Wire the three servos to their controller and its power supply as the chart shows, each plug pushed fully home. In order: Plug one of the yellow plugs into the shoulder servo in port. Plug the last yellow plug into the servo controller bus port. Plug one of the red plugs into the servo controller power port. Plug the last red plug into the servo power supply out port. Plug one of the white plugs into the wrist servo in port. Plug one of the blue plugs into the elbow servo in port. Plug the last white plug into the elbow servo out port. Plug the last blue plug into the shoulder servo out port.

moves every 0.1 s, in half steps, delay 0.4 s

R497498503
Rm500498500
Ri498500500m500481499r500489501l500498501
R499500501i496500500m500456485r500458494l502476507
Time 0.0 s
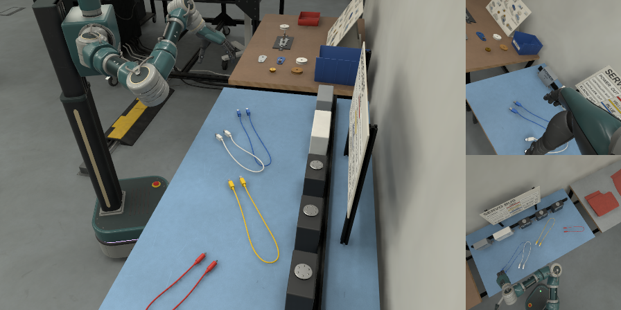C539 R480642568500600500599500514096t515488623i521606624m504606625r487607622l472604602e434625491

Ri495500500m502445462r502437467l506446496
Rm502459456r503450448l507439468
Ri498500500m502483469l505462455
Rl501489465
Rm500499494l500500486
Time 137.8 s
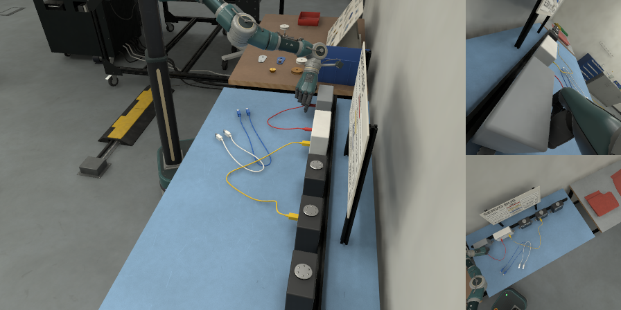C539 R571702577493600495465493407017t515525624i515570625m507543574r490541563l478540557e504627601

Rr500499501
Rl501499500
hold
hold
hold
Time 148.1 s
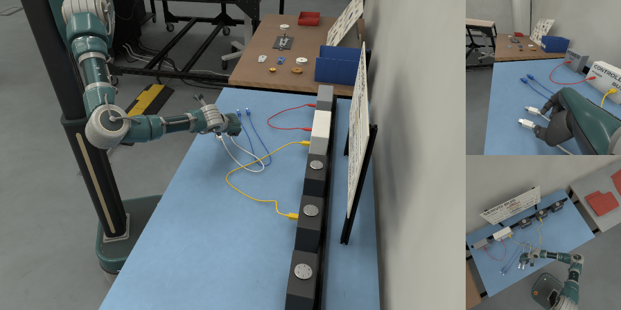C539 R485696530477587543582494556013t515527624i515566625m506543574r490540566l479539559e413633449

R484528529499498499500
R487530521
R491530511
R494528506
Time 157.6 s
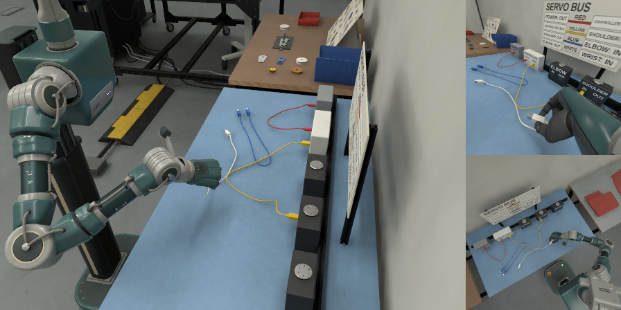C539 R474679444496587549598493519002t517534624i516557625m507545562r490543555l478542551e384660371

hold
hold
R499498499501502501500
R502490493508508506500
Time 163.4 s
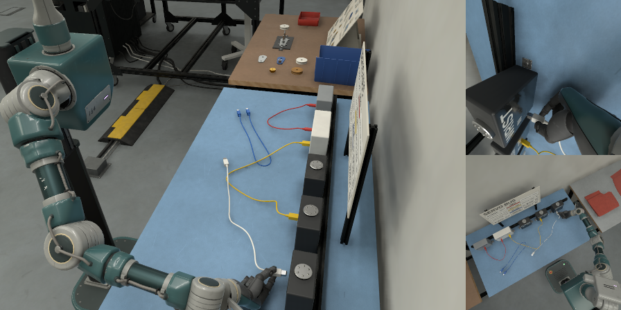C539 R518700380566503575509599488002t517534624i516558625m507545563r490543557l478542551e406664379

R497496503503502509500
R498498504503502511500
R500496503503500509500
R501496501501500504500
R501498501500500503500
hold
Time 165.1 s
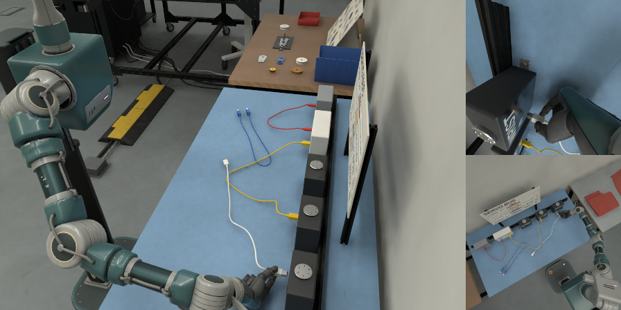C539 R518699380567507574500600490002t517534624i516558625m507545563r490543557l478542551e408662378

R506498500
R506498500
R507496502
R508494503
R506496503
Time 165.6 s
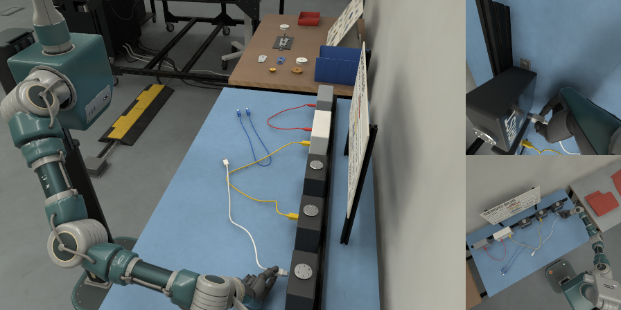C539 R519699380567507574501600490002t517534624i516558625m507545563r490543557l478542551e409661379

Rt500506498i502491497
Rt500508498i502489496
Rt501510497i502488495
R501496501t501515495i502483493
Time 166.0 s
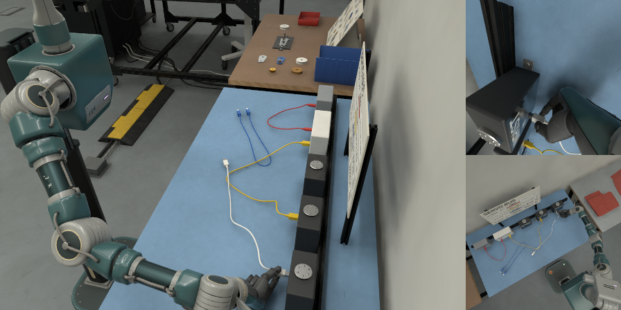C539 R520699380567507574500600490002t517534624i516558625m507545563r490543557l478542551e411661379

R504494499t503527489i505473487m500500501
R507494499t505537481i508464478
R513490499i508463477
R517488500
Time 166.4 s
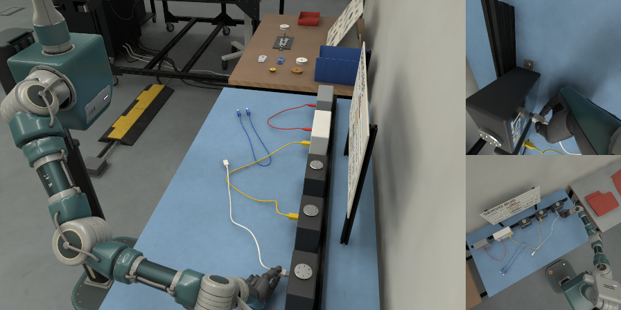C539 R521699380567507574500600490002t516534624i516557625m507545563r490543557l478542551e411661379

R518486502m500500499r500500499
R521484502
hold
Rt505534481l501500499
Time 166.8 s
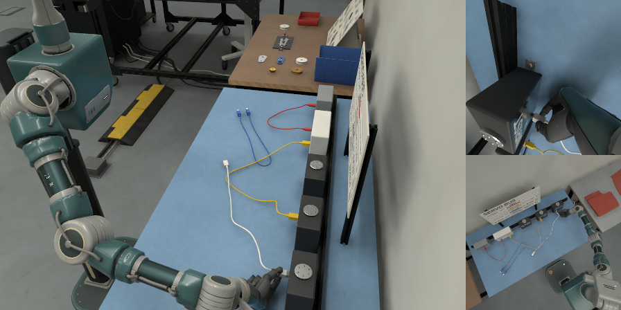C539 R522699379566507574500600490000t516536623i516558625m507545564r490543557l478542551e413660380

hold
hold
hold
R506490503
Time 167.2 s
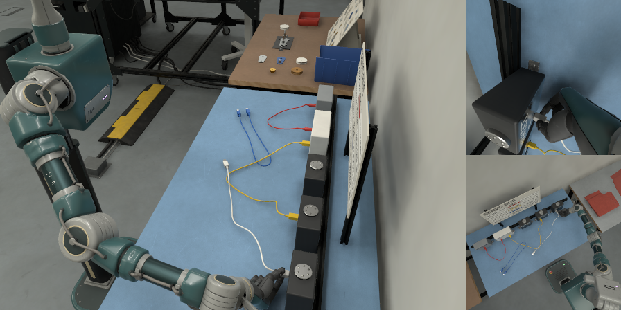C539 R523698379566508575499600490000t515538623i516559625m507545563r490543556l478542551e416659380

R503492503
R500494503
R497496503
hold
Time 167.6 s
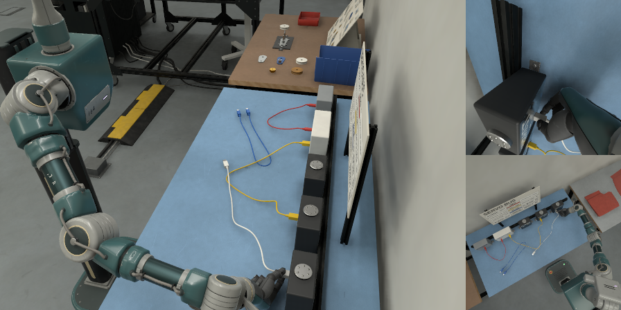C539 R523698379566508575499600490000t514539622i516560625m507545563r490543556l478542551e415659380

hold
Rt503525488i506468484
Rt501509497i502488496
Rt500499500i500501500
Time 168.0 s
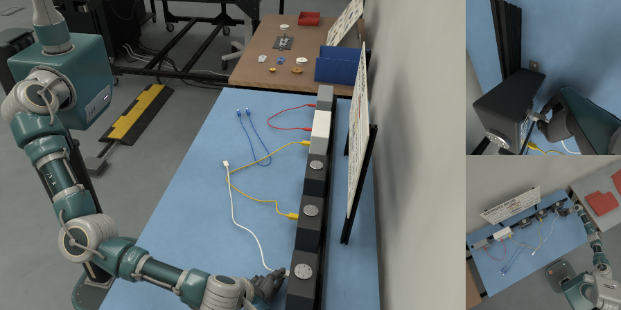C539 R523699379566507574500600490000t515539622i516560625m507545563r490543556l478542551e415659380

Rt500499500i500501500
Rt500498500i500501500
Rt500498500i500501500
Rt500493500i500504499m500500502r500499502l500499501
Rt500492501i500505499r500497503
Rt500493501m500499507r500498506l500499504
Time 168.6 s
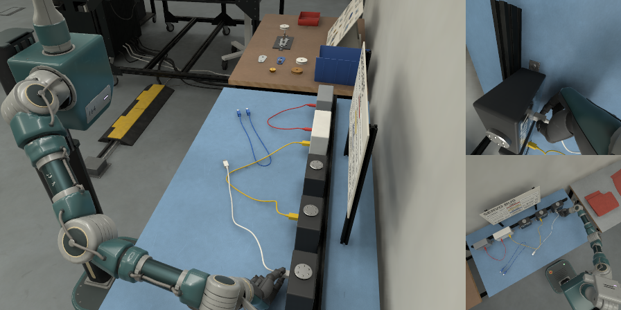C539 R523698379567507574500600490002t515537623i515563626m507545563r490543556l478542551e414659380

Rt500496501i499500500m500500506r500499504l501497505
Ri500499500m499500506r500500503l501498506
Rm499500505r500500502
Ri500499500m500499504r500500502l500501503
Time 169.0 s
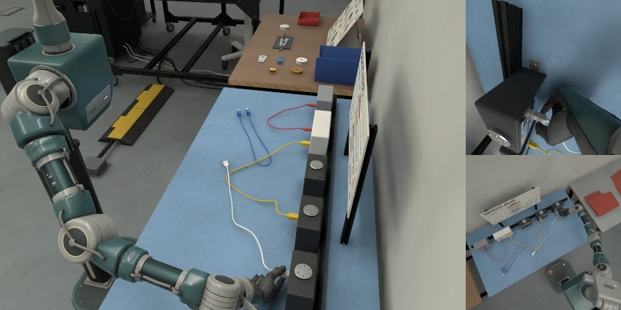C539 R523698379567507574501600490011t515530623i515568625m507545565r490540558l478541552e414659380

Rt500499500m500500502r500500502l500500502
R496498501m500500501r500500502
R492496488r500500502
R485494473r500500502
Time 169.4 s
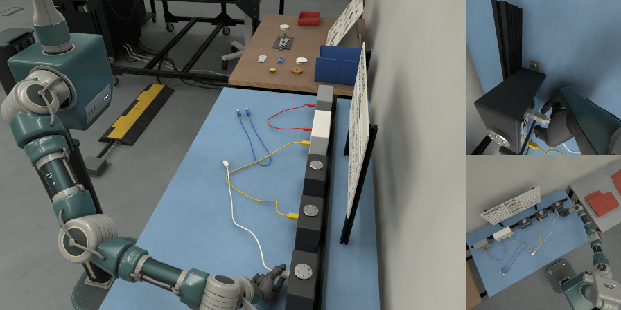C539 R523698379567507574501600490013t515527624i515568625m506544572r490540562l479539558e414659380

R481488468
R478484471
R474470484
R472454496
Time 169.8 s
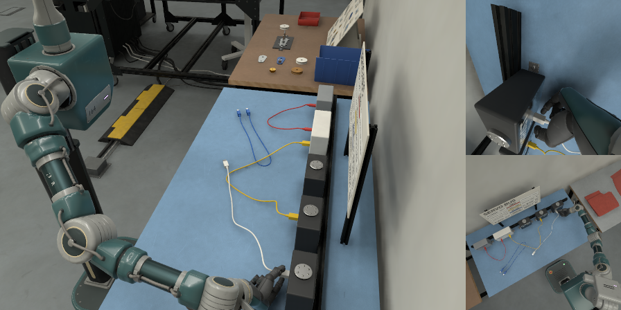C539 R522698376567507574500600490014t515527624i515567625m506543574r490540565l479539560e414658379

R469436505
R467428509e458488471
R471438511e465486475
R480454508
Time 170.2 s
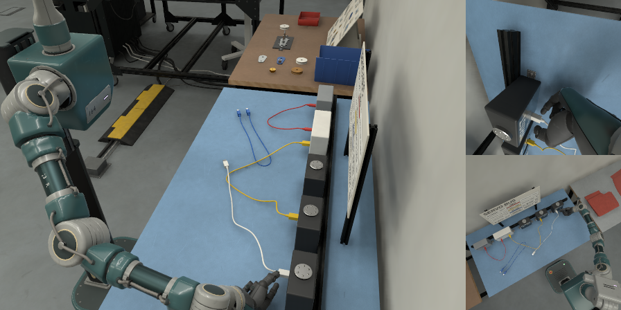C539 R517692371567507574500600490014t515527624i515567625m506543574r490540566l479539560e409658375

R489474505
hold
hold
hold
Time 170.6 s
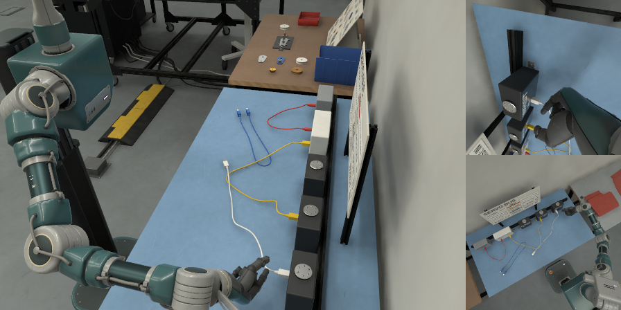C539 R511679373567507574500600490014t515527624i515567625m506543574r490540566l479539560e401655370

B499504504
B498513515
B496526531
B493539546
B490549558
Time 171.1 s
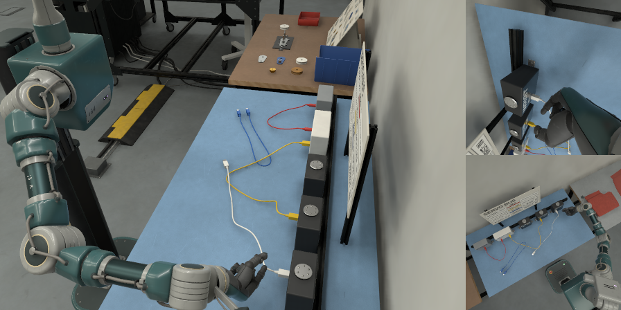C539 R511678373567507574500600490014t515527624i515567625m506543574r490540566l479539560e401655370

B488556566
B487559570
B487559570
B488556567
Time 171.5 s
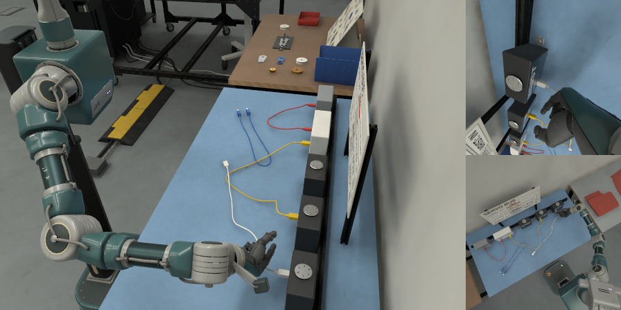C539 R520678394560507579501600491014t515527624i515567625m506543574r490540566l479539560e410655382

B490549559
B492539547
B495527532
B497514517
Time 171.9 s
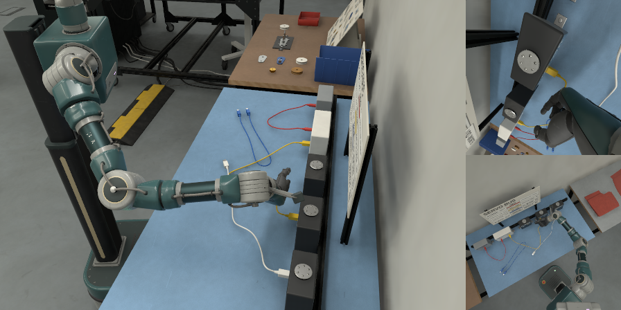C539 R535678452543507590503600491014t515527624i515567625m506543574r490540566l479539560e429655417

hold
hold
hold
hold
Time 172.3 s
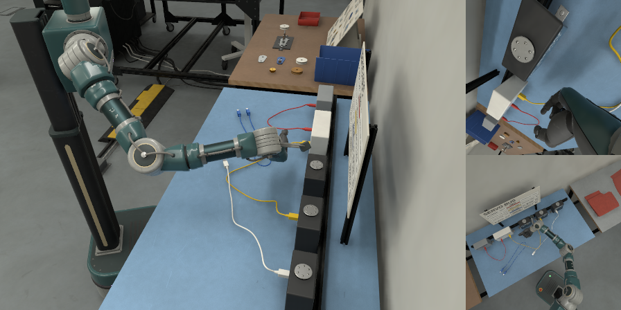C539 R537678494529507595504600491014t515527624i515567625m506543574r490540566l479539560e438655444

hold
hold
hold
hold
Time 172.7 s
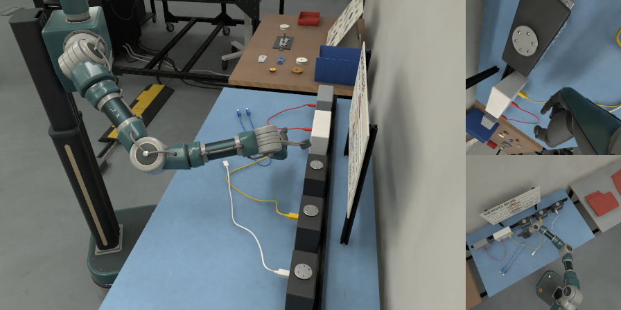C539 R538678495529507596504600492014t515527624i515567625m506543574r490540566l479539560e438655446

R492490518493492487500
R488480536488482473500
R482482562481474460500
R475490581476468451500
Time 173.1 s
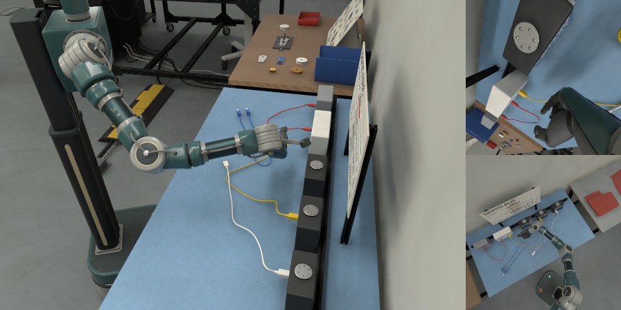C539 R537678496529507596505600492014t515527624i515567625m506543574r490540566l479539560e438655446

R471496594472464447500
R469498598469464447500
R468504602467464448500
R466508604469462450500
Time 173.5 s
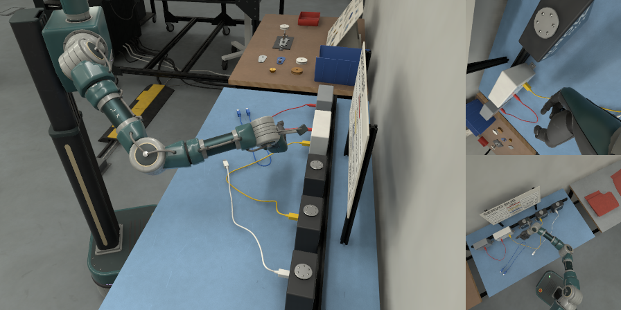C539 R534676505516512598528595484014t515527624i515567625m506543574r490540566l479539560e437657446

R466510607467462451500
R466512607466464452500
R465514605464464451500
R465520605463464452500
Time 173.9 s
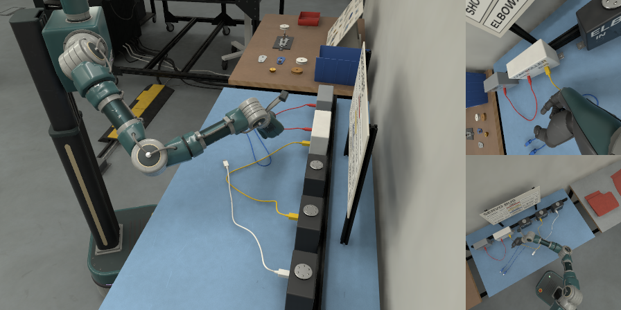C539 R527677526498532595567571478014t515527624i515567625m506543574r490540566l479539560e438660450

R464526604462464454500
R466530601461464457500e526506550
R468536591463466458500e524504549
R473542576464468462500
